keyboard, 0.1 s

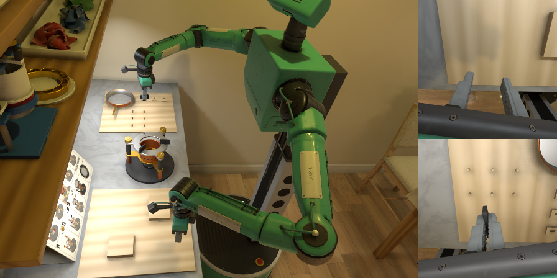R -195 853 1262, 0 100 0, -35 0 94, 5. L 30 914 569, 0 100 -1, 2 1 100, 42. Base. Camera 1015, 9 65 76, 99 -14 0

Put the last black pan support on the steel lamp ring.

R> d2 r2 s9 e4 x5
